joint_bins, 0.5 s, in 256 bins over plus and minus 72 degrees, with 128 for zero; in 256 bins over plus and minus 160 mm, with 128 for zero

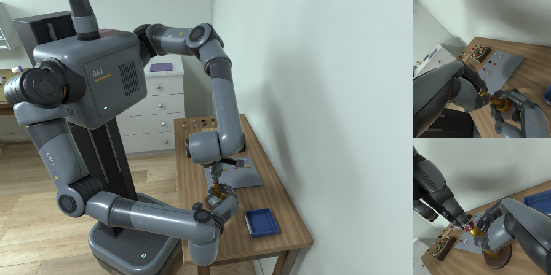R joints 22 17 -12 75 99 -83 -4, 501 -26 839, -66 70 -26, 73 69 0, 16, tips 17 29 124, 25 60 124, 6 61 124, -14 43 57. L joints 104 12 -113 60 -66 98 -15, 493 -24 900, 0 0 -100, 28 -96 0, 5, tips 17 -36 123, 25 -58 124, 6 -56 125, -13 -40 60. Torso joints 643. Base. Camera 709 -512 1441, -37 72 -59, 89 45 0

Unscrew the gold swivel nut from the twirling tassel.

128 128 128 128 128 128 128 2 128 128 128 128 128 128 128 128 128 128 128 128 111 137 134 111 165 127 200 0 128 128 128 128 128 128 128 128 128 128 127 127 129 128 128 128
